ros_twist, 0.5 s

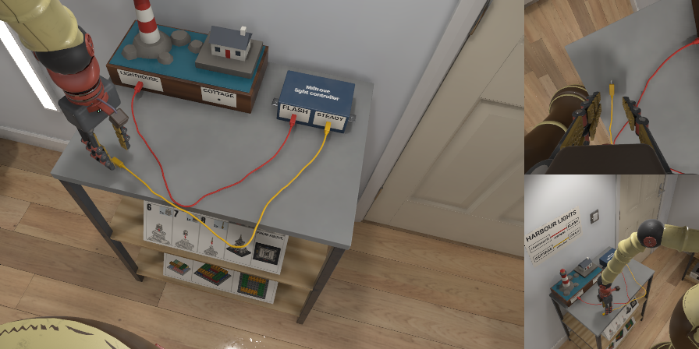R 448 390 68, 0 0 -100, 100 -2 0, 44. Base. Camera 196 -127 789, 45 26 -85, 55 -83 3

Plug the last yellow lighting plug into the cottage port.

twist: {linear: {x: -0.001, y: 0.002, z: -0.045}, angular: {x: 0.00, y: 0.00, z: -0.04}}
gripper: {position: 0.027}
cmd_vel: {linear: {x: 0.000, y: 0.000}, angular: {z: 0.000}}
